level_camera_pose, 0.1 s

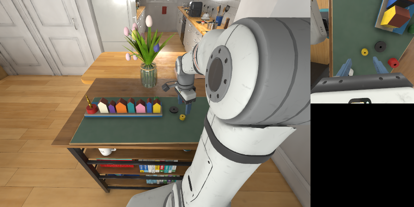R 141 441 467, 11 99 4, -32 0 95, 65. Base. Head -15 42. Camera 553, 0 67 74, 100 0 0
R535610367511599504468500595065 B500500500 E500500

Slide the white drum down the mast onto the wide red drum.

R549613364508600502470500595065
